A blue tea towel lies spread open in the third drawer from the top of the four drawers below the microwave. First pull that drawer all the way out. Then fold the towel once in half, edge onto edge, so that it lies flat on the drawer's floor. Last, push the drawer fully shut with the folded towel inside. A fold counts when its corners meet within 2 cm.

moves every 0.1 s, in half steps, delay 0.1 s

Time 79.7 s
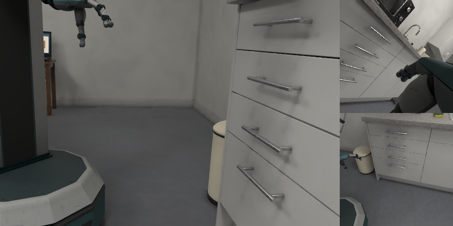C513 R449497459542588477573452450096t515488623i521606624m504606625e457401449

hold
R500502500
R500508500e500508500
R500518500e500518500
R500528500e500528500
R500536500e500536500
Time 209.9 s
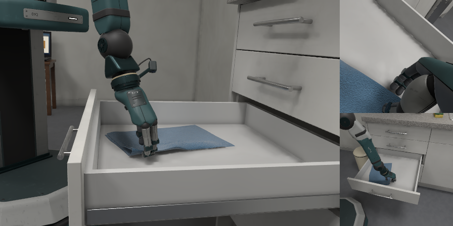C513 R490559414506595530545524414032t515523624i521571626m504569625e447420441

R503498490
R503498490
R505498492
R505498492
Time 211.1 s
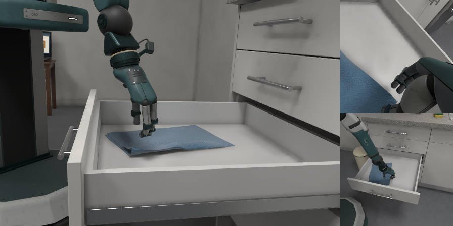C513 R484546419494596529556527422035t515522624i521572626m504572625e443407446

R461478566499466515500
R464480563499466515500
R467482558501468514500
R473486547502474512500
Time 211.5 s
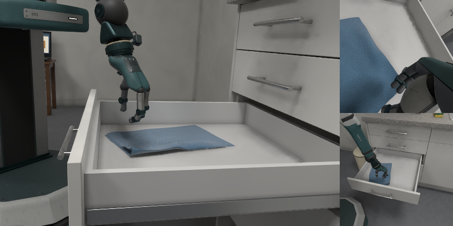C513 R476542431478594525570533437035t515522624i521572626m504572625e442400451

R481488535501482508500
R491494521500490504500
R497498508501496502500
R501500502
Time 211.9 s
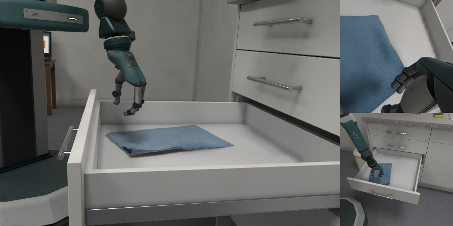C513 R473541436472593522574536443035t515522624i521572626m504572625e442397454

hold
hold
hold
R499494486503508501500t500513500i501487500m500488500
R499488470505518502500
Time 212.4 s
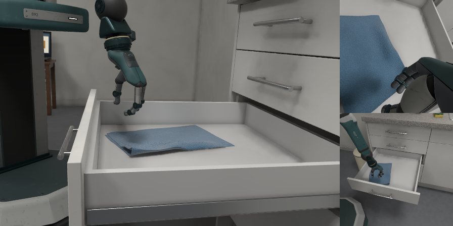C513 R473540435472593524573537442030t515524625i521570626m504569625e441397453

R500482455508526503500t500512500m500488500
R500480444510532505500t500505500i500494499
R499476436510534505500t501501499m500499500
R498476434510536505500t501505498i499494498m500498499
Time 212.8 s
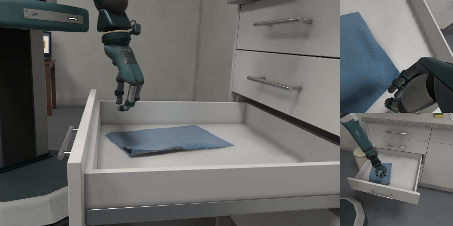C513 R473536425476590535558543431008t515535624i522558625m504558625e438397449

R498476434510536505500t500501500i500499500m500499500
R496476433510536505500
R494476434510536505500i500502501
R491478437510536505500
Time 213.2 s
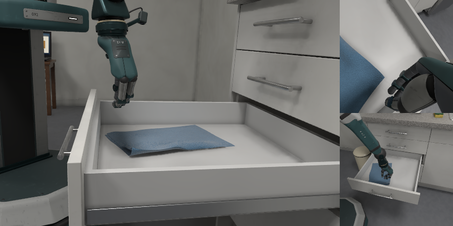C513 R473531413483587547537550422006t515536624i521557625m504557625e434398444

R477482447508536505500
R462488457508536505500
R443496470508536503500
R434500478506536504500
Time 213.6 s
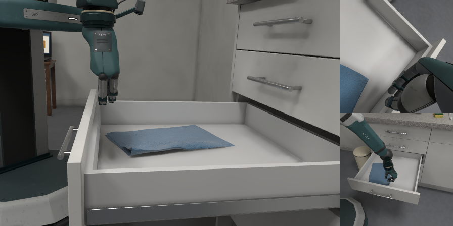C513 R466529404494583555514556418006t515536624i521557625m504557625e429398439

R427502483505536502500
R428506485505536502500
R430518486505536502500
R439532487503536501500
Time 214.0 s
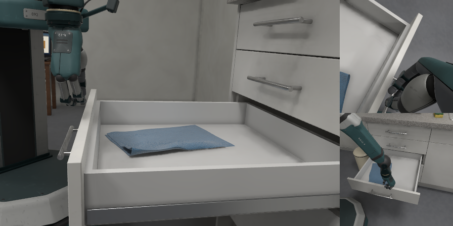C513 R452530401507581558492559419006t515536624i521557625m504557625e422397436

R460558492497530497500
R480578499492520495500
R494574502492512495500
R498554501492508497500
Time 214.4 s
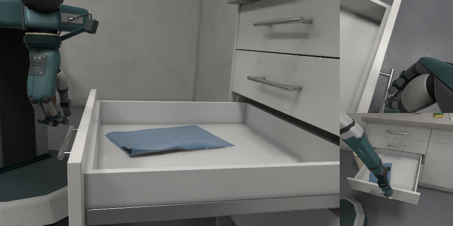C513 R447544400519583553480556420006t515536624i521557625m504557625e421404429

R511526502494502496500
R524508506492498495500
R540500510489494494500
R552500512488492492500
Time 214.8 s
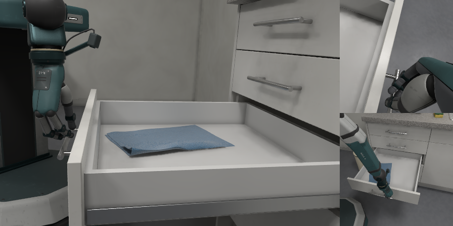C513 R452547400521585549483552417006t515536624i521557625m504557625e424406430

R567500517487490490500
R578500519485488489500
R590500521483486485500t503499501
R592502522483488485500
